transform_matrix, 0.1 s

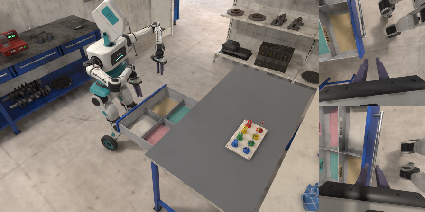R 352 -56 836, 29 -6 -95, -93 19 -30, 27. L 397 239 905, 1 -1 -100, -98 20 -1, 30. Base. Camera 1224 -1258 2052, -36 64 -67, 88 47 -2
right matrix: -0.202 -0.935 0.292 0.352 -0.979 0.194 -0.058 -0.056 -0.002 -0.298 -0.955 0.836; gripper: 0.027
left matrix: -0.201 -0.980 0.007 0.397 -0.980 0.201 -0.006 0.239 0.005 -0.008 -1.000 0.905; gripper: 0.030
base: 0.000 0.000 0.000

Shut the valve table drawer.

right matrix: -0.202 -0.924 0.325 0.337 -0.979 0.192 -0.063 -0.055 -0.005 -0.331 -0.944 0.832
left matrix: -0.201 -0.979 0.000 0.384 -0.979 0.201 -0.002 0.256 0.002 0.000 -1.000 0.910; gripper: 0.032
